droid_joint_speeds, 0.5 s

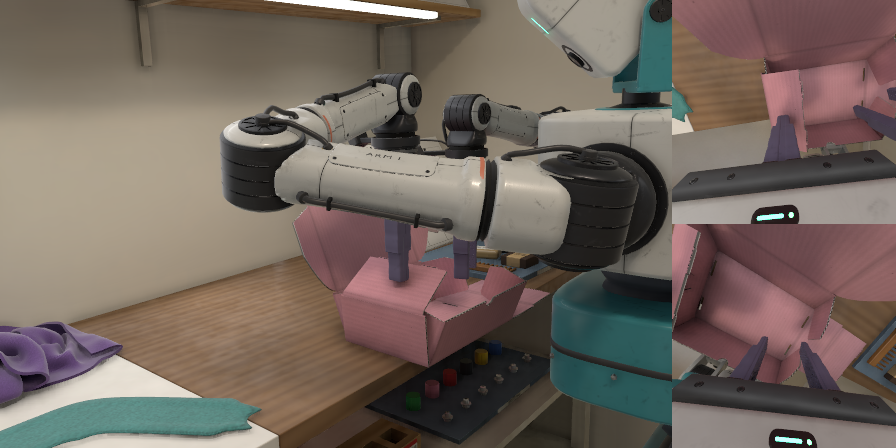R joints 94 30 -79 116 99 -100 67, 362 -85 92, 1 0 -100, 35 -94 0, 60. L joints 100 33 -79 115 105 -101 83, 364 102 125, 0 0 -100, -2 -100 0, 0. Torso joints 304. Base. Camera -168 806 380, 67 -72 -20, -74 -67 -4

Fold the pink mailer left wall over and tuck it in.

[0.11, 0.09, -0.04, -0.01, 0.11, 0.01, -0.72, 0.45, 0.00, 0.00, 0.00, 0.00, 0.00, 0.00, 0.00, 1.00, -0.002, 0.000, 0.000, 0.000]
